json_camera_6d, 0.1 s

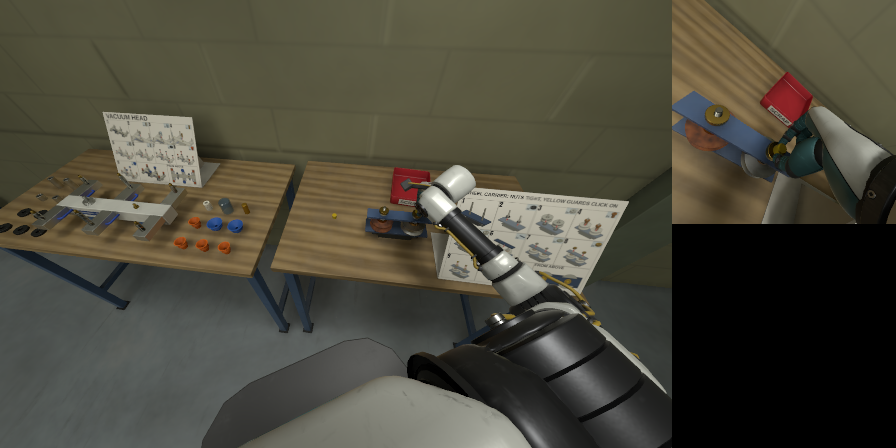R 274 -48 758, 0 64 77, 11 -76 64, 5, tips 15 32 124, 16 60 125, 7 44 64, -10 41 57, -21 41 52. Base. Head -22 50. Camera 692, 0 -64 -77
{"arm": {"position": [0.274, -0.048, 0.758], "rotation": [-0.993, -0.086, 0.076, 0.115, -0.761, 0.638], "gripper": 0.005, "thumb": [0.015, 0.032, 0.124], "index": [0.016, 0.060, 0.125], "middle": [0.007, 0.044, 0.064], "ring": [-0.010, 0.041, 0.057], "little": [-0.021, 0.041, 0.052]}, "base": [0.000, 0.000, 0.000], "head": [-0.384, 0.872]}

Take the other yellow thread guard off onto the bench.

{"arm": {"position": [0.273, -0.051, 0.755], "rotation": [-0.993, -0.086, 0.076, 0.114, -0.762, 0.637], "gripper": 0.000, "thumb": [0.017, 0.046, 0.120], "index": [0.018, 0.048, 0.121], "middle": [0.006, 0.045, 0.063], "ring": [-0.010, 0.042, 0.056], "little": [-0.021, 0.041, 0.051]}, "base": [0.000, 0.000, 0.000], "head": [-0.384, 0.872]}
